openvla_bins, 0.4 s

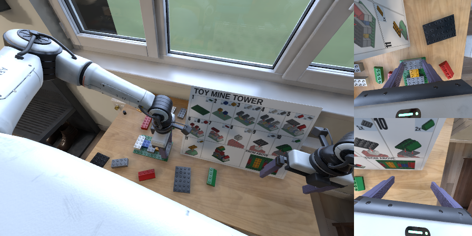R 375 222 492, 0 61 79, 93 30 -23, 128. L -45 131 612, 1 62 79, -26 76 -59, 62. Base. Head 22 52. Camera 592, 0 -62 -79

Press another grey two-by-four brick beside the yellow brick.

128 128 128 128 128 128 255 127 123 124 129 128 128 152 128 128 128 128 128
